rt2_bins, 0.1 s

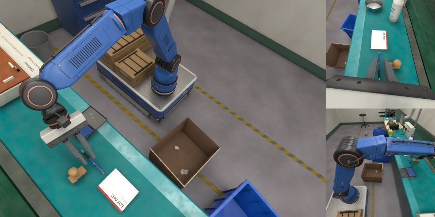R 510 -861 76, 59 -7 -81, -13 -99 -1, 23. Camera 768 -865 750, -25 45 -86, 75 65 12

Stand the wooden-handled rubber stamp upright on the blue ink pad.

0 126 126 141 129 128 115 159
